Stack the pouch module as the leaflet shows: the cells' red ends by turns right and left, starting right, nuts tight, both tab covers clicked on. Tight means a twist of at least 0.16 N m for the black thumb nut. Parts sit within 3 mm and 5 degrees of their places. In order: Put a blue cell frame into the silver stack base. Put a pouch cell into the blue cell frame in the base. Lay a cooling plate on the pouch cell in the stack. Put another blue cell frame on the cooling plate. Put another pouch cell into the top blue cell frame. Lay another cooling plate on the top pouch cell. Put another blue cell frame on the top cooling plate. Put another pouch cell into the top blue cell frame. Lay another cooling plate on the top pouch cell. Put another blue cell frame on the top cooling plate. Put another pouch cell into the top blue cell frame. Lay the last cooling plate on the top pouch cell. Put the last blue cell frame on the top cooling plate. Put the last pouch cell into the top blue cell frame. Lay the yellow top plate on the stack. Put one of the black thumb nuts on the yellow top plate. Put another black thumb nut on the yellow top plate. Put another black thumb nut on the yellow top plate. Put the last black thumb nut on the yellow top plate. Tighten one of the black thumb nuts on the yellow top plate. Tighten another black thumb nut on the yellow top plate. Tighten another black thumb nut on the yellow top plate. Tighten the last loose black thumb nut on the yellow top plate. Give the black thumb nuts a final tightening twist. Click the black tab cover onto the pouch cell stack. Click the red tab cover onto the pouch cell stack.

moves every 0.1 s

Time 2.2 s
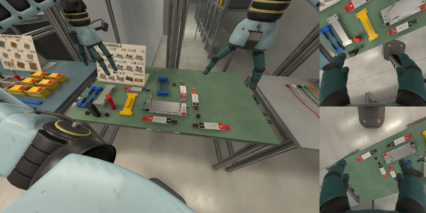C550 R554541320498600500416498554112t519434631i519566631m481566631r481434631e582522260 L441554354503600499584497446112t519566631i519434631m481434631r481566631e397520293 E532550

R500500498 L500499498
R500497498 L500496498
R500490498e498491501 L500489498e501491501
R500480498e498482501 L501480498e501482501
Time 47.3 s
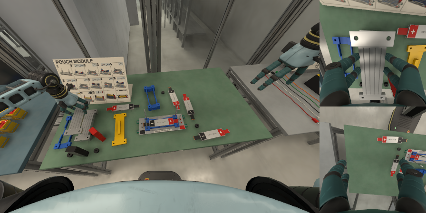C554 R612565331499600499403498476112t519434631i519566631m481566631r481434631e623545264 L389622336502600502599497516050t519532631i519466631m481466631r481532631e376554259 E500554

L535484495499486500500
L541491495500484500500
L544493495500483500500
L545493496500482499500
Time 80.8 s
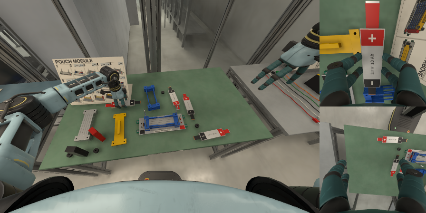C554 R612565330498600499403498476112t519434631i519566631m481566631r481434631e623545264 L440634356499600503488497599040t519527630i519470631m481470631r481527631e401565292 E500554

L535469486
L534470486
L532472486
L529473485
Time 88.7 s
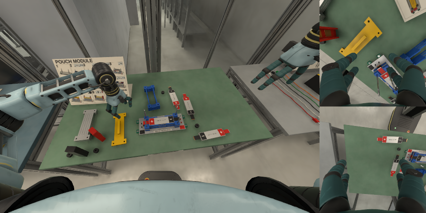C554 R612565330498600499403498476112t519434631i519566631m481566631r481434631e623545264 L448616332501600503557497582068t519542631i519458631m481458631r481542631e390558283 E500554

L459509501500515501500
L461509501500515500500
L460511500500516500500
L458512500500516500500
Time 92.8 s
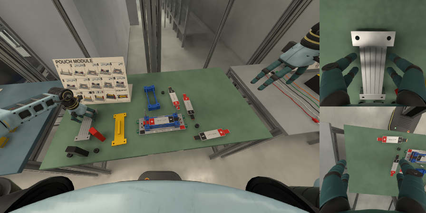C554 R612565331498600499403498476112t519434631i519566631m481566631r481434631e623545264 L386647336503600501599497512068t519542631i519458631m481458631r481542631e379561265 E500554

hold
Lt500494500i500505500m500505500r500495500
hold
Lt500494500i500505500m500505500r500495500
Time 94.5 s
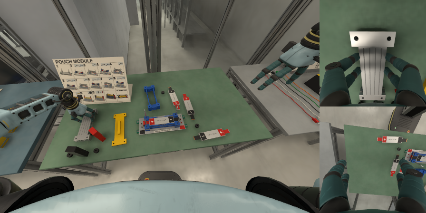C554 R612565330499600499403498476112t519434631i519566631m481566631r481434631e623545264 L386645336502600501599497512050t519533631i519466631m481466631r481533631e379560264 E500554

L502441499
L506436499500498500500
L511439498499497500500
L518454498499493499500
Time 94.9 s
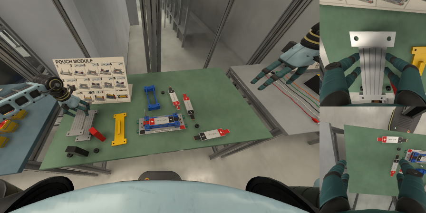C554 R612565330499600499403498476112t519434631i519566631m481566631r481434631e623545264 L388626336502600502599498513050t519533631i519466631m481466631r481533631e376555260 E500554

L525468497499490499500
L533481496499486500500
L539488495499484500500
L543491494500482500500
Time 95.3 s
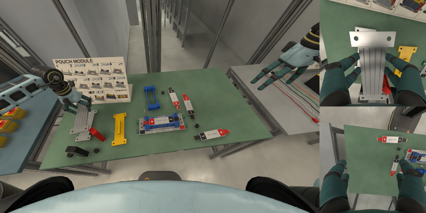C554 R612565331499600499403498476112t519434631i519566631m481566631r481434631e623545264 L397618335502600502596498527050t519533631i519466631m481466631r481533631e376554260 E500554

L544492493500481499500
L544492494500481499500
L542493495499482499500e506499516
L541493496499483500500
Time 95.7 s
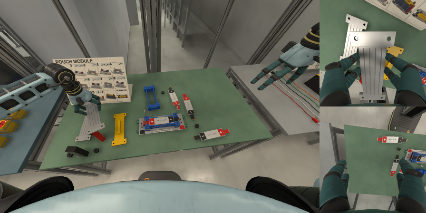C554 R612565331499600499403498476112t519434631i519566631m481566631r481434631e623545264 L411616334502600502588497547050t519533631i519466631m481466631r481533631e377554263 E500554

L541494497500483500500
L542494496500483500500
L542494496500483499500
L543494496500483499500
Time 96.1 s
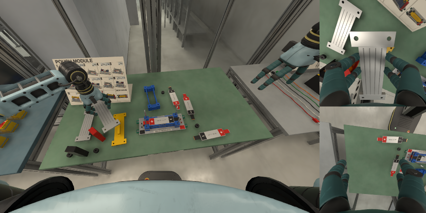C554 R612565330499600499403498476112t519434631i519566631m481566631r481434631e623545264 L424614333501600503578497563050t519533631i519466631m481466631r481533631e380554269 E500554

L544495497500482499500
L545495496500481500500
L545495496500481500500
L544496496500482499500
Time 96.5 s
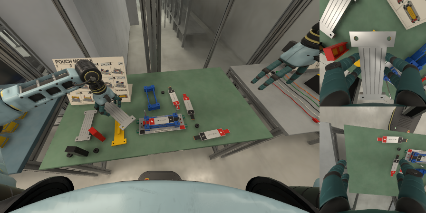C554 R612565330499600499403498476112t519434631i519566631m481566631r481434631e623545264 L439613332500600503563497578050t519533631i519466631m481466631r481533631e385556277 E500554

L543497497500483499500
L542497496500483499500
L541497496500483499500
L541497496500483500500
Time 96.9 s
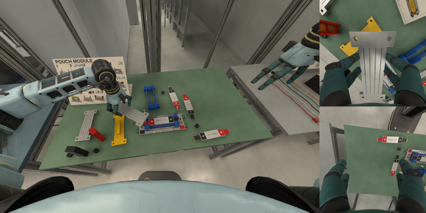C554 R612565330499600499403498476112t519434631i519566631m481566631r481434631e623545264 L452612331500600503546497589050t519533631i519466631m481466631r481533631e391557285 E500554

L542498497500482500500
L544497496500482499500e530501525
L545497495500482499500
L544497494500482499500
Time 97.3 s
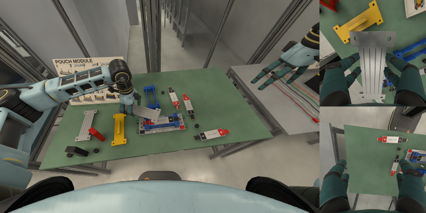C554 R612565330499600499403498476112t519434631i519566631m481566631r481434631e623545264 L466611330499600503527497596050t519533631i519466631m481466631r481533631e400558293 E500554

L543498494500482499500
L542498495500482499500
L541497496500482499500
L540497496500483500500
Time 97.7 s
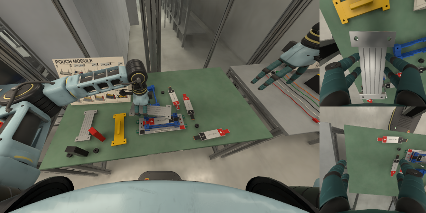C554 R612565330498600499403498476112t519434631i519566631m481566631r481434631e622545264 L480611329499600503507498600050t519533631i519466631m481466631r481533631e411559299 E500554

L539497496500484499500
L532503496501486499500
L523509497501490499500
L513509497
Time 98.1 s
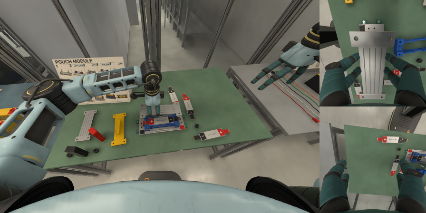C554 R612565330498600499403498476112t519434631i519566631m481566631r481434631e622545264 L492612327498600502490497599050t519533631i519466631m481466631r481533631e420560303 E500554

L505506498
L501501499500499499500
hold
hold
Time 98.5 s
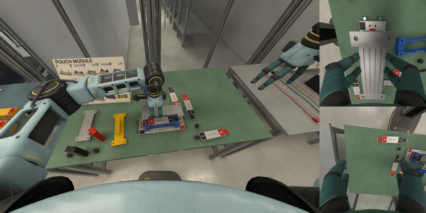C554 R612565330498600499403498476112t519434631i519566631m481566631r481434631e622545264 L493613327499600502488497599050t519533631i519466631m481466631r481533631e422561303 E500554

L499499498
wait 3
L499499499
hold
L499499499
L498499499
hold
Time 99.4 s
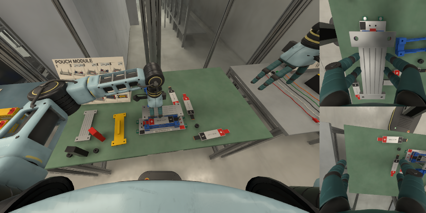C554 R612565330498600499403498476112t519434631i519566631m481566631r481434631e622545264 L493613327499600502488497599050t519533631i519466631m481466631r481533631e422561303 E500554

hold
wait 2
L498500499501500498500
L497501498501500496500
L496503498
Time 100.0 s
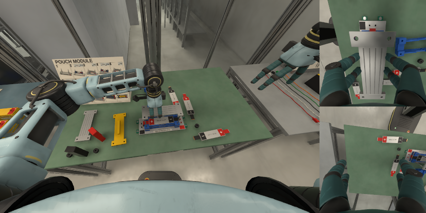C554 R612565330498600499403498476112t519434631i519566631m481566631r481434631e622545264 L493614327500600503488497599050t519533631i519466631m481466631r481533631e421561302 E500554

L497504498
L498505499
L499505499
L499504499
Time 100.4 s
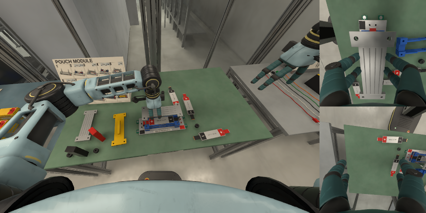C554 R612565330498600499403498476112t519434631i519566631m481566631r481434631e622545264 L493616327502600503488497599050t519533631i519466631m481466631r481533631e420562302 E500554

L499504498
L500504498501500500500
L500505497502500501500
L500506498504500502500
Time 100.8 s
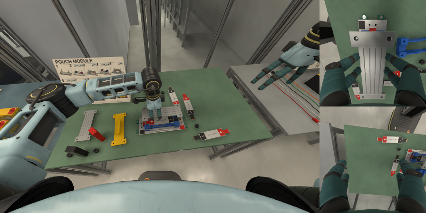C554 R612565330498600499403498476112t519434631i519566631m481566631r481434631e622545264 L493617327502600504488496599050t519533631i519466631m481466631r481533631e420563302 E500554

L500506498504500503500
L500506498
L500506498502500501500
L500507498
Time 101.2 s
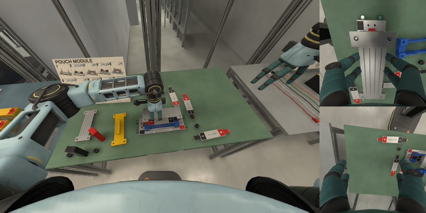C554 R612565330498600499403498476112t519434631i519566631m481566631r481434631e622545264 L493619327499600507488493599050t519533631i519466631m481466631r481533631e421564302 E500554

L499508498
L499508498
L499507499
L499505498
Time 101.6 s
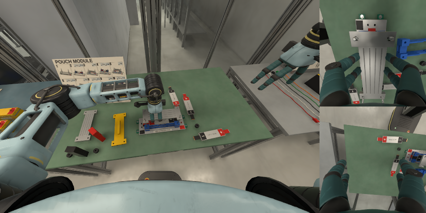C554 R612565330498600499403498476112t519434631i519566631m481566631r481434631e622545263 L493622327499600508488492599050t519533631i519466631m481466631r481533631e421565302 E500554

hold
L499501498
hold
hold
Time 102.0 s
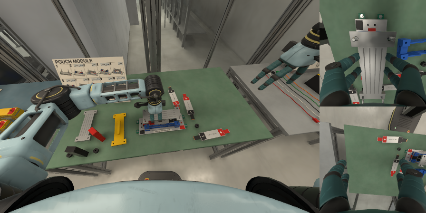C554 R612565330498600499403498476112t519434631i519566631m481566631r481434631e622545263 L493623327499600508488492599050t519533631i519466631m481466631r481533631e421565301 E500554

hold
L498508499497500497500t500488499r500479495
L497517500495500495500
L498524500
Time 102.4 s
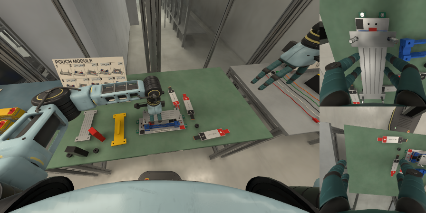C554 R612565330498600499403498476112t519434631i519566631m481566631r481434631e622545264 L493627327501600504488496599050t519533631i519466631m481466631r481533631e420566301 E500554

L499526499497500497500
L500527499
L500527498
L499521498
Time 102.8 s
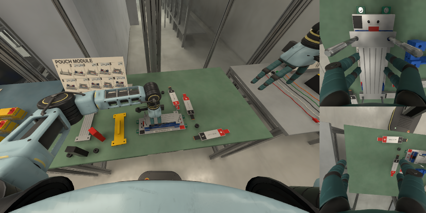C554 R612565330498600499403498476112t519434631i519566631m481566631r481434631e622545264 L493636327503600502488498599050t519533631i519467631m481467631r481533631e421571300 E500554

L499515499t500491498i500516497m500516497r500484497
L499508499t500497499i500505499m500505499r500495499
Lt500501500i500499500m500499500r500501500
Lt500503500i500497500m500497500r500503500
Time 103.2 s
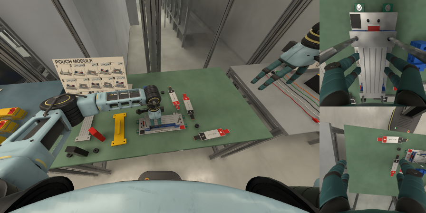C554 R612565330498600499403498476112t519434631i519566631m481566631r481434631e622545264 L493639327503600503488498599053t519535631i519465631m481465631r481535631e421572299 E500554

Lt500505500i500495500m500495500r500505500
Lt500508500i500492500m500492500r500508500
Lt500507500i500494500m500494500r500506500
Lt500503500
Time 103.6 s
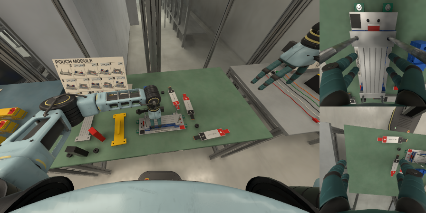C554 R612565330498600499403498476112t519434631i519566631m481566631r481434631e622545264 L493639327503600503488498599068t519542631i519458631m481458631r481541631e421572299 E500554

L499498499m500499500
L499489499
L498478500
L498462500
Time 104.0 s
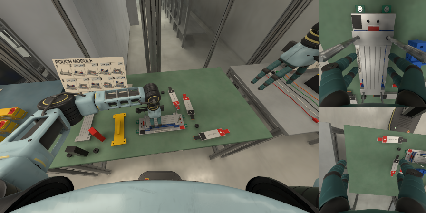C554 R612565330498600499403498476112t519434631i519566631m481566631r481434631e622545264 L493635327503600503488498599068t519542631i519458631m481458631r481542631e420571300 E500554

L497449500
L498441500
L499441500
L499450499
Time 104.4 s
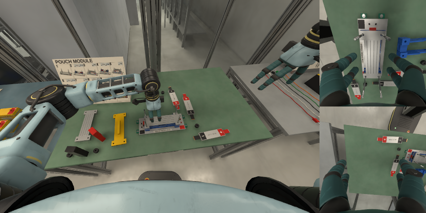C554 R612565330498600499403498476112t519434631i519566631m481566631r481434631e622545264 L493617327504600503488497599068t519542631i519458631m481458631r481542631e419564301 E500554

L499462499
L499477499
L499488499
hold
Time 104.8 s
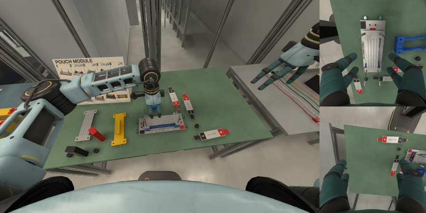C554 R612565330498600499403498476112t519434631i519566631m481566631r481434631e622545264 L492609327503600503488498599068t519542631i519458631m481458631r481542631e419560302 E500554

hold
hold
hold
B502494500
B505484500
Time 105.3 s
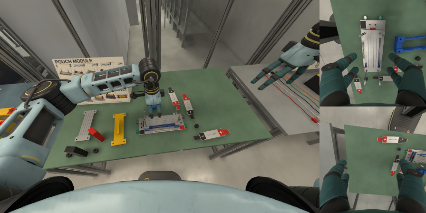C554 R613564331499600499403499476112t519434631i519566631m481566631r481434631e623545264 L493609328504600503488498599068t519542631i519458631m481458631r481542631e420560303 E500554

B508473500
B510463501
B512455501
B514449500
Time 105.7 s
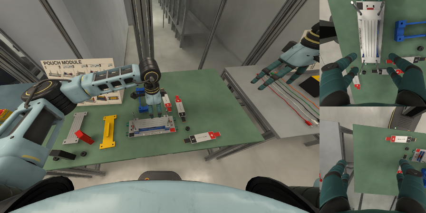C554 R612565331499600499403498476112t519434631i519566631m481566631r481434631e620545263 L493609327503600503488498599068t519542631i519458631m481458631r481542631e417560302 E500554

B516445500
B516444501
B516446501
B514450500
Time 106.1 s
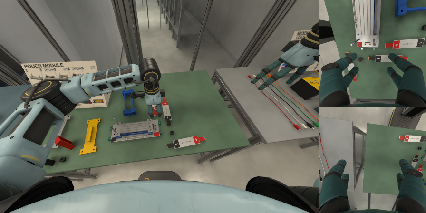C554 R612565330498600499403498476112t519434631i519566631m481566631r481434631e619545263 L492609327503600503488498599068t519542631i519458631m481458631r481542631e416560301 E500554

B512456500
B510465501
B508475501
B504486500
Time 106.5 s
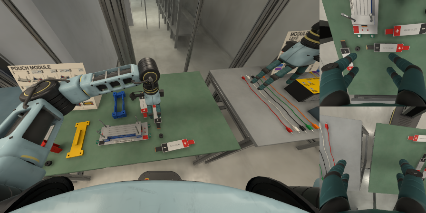C554 R611565330498600499403498476112t519434631i519566631m481566631r481434631e620545263 L491609327503600503488498599068t519542631i519458631m481458631r481542631e416560302 E500554

hold
hold
hold
hold
